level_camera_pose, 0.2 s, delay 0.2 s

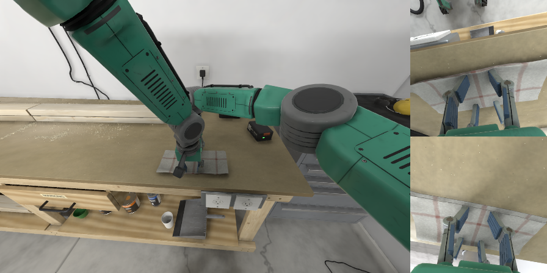R -46 386 418, 0 99 -17, 100 0 -2, 38. L -48 386 326, 0 98 17, -100 0 2, 38. Base. Camera 1281, 0 60 80, 100 0 0
R489597354500599483600500498038 L488597331500598517400500502038 B500500500

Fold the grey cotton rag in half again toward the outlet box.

R489597354500598482600500498032 L488597331500598518400500502032
